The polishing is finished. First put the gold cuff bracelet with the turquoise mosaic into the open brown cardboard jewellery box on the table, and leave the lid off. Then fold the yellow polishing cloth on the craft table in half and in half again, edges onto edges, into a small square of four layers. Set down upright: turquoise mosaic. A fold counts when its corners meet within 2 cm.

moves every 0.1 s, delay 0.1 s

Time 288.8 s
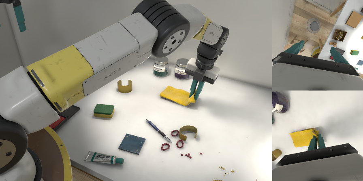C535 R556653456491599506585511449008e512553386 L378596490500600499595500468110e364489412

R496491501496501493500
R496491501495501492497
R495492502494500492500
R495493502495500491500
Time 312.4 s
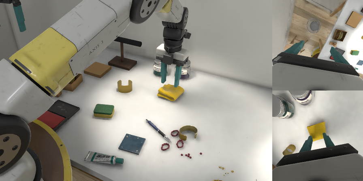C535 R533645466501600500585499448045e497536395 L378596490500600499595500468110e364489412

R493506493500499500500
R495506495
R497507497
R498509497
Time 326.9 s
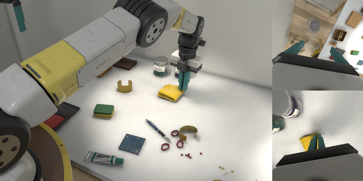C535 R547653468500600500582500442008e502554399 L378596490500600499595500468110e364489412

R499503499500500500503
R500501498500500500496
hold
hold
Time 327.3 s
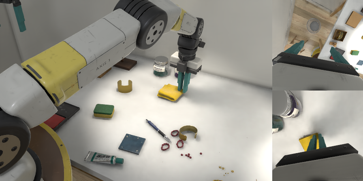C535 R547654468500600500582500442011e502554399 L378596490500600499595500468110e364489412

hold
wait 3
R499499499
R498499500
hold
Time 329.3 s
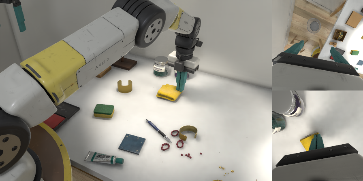C535 R545654470500600500582500442002e501554400 L378596490500600499595500468110e364489412

R499490499
R498489499500500500508
R498486499
R498483499500500499526
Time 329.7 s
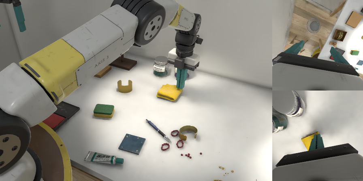C535 R544651470500600500582500442002e500551399 L378596490500600499595500468110e364489412

R495483498
R492483497500499500523
R490482496
R488481495500499500518e499484493
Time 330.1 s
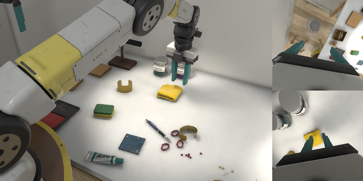C535 R542643469501600500582499443052e499543397 L378596490500600499595500468110e364489412

R487480495e498483493
R486480494500499501512
R485480495
R486481495500499500511
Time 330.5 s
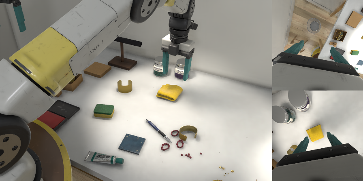C535 R537635467501600500583500444079e498535394 L378596490500600499595500468110e364489412

R485482495500499500500
R485483495500499500509
R484484495500499500500
R483485495500499501506
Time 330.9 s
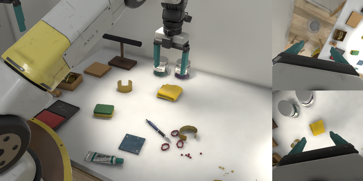C535 R531627466501600501584500445099e494526391 L378596490500600499595500468110e364489412

R483485496500499501500
R484486496500499500503
R485488495500499500500
R487490495500499500500
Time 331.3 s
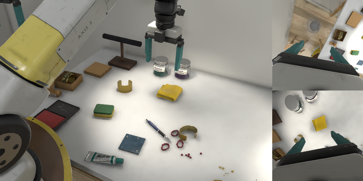C535 R523621464501600501585500447108e491519388 L378596490500600499595500468110e364489412

R488492496
R489493496499499500500
R491494497
R493495497
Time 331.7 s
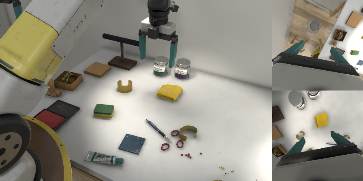C535 R518618462501600500585499448108e488515386 L378596490500600499595500468110e364489412

hold
hold
hold
hold
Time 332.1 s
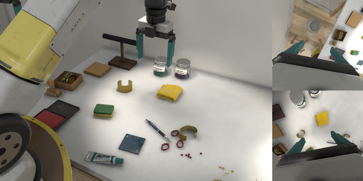C535 R516616462501600500585499448108e487514386 L378596490500600499595500468110e364489412

hold
hold
hold
hold
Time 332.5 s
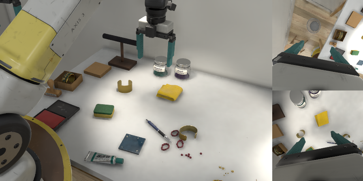C535 R517617462501600500585499448108e487514386 L378596490500600499595500468110e364489412

hold
hold
hold
hold
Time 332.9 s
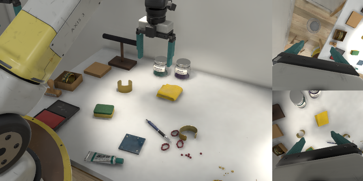C535 R517617462501600500585499448108e487514386 L378596490500600499595500468110e364489412

done
